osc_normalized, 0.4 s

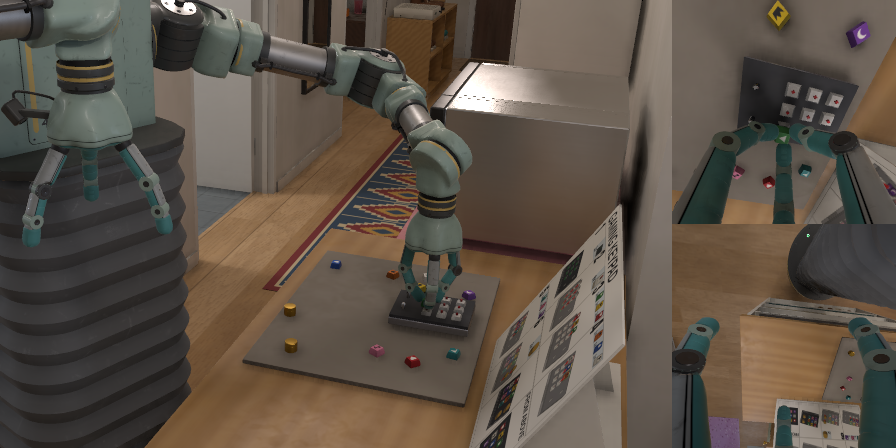R 353 -144 319, 0 0 -100, 0 100 0, 142, tips 0 -82 147, 71 41 147, -71 41 147. L 471 389 60, 0 0 -100, 37 93 0, 15, tips 0 15 147, 14 -8 146, -13 -8 146. Base. Camera 1136 -648 690, -59 71 -38, 76 65 4

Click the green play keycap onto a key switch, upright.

[0.000, 0.000, 0.000, 0.000, 0.000, 0.000, -1.00, 0.000, 0.000, 0.000, 0.000, 0.000, 0.000, 0.000, 0.000, 0.000, -0.004, -0.001, -0.030, 0.000, 0.000, 0.000, 0.99, 0.000, 0.000, 0.000, 0.000, 0.000, 0.000, 0.000, 0.000, 0.000, 0.000, 0.000, 0.000]
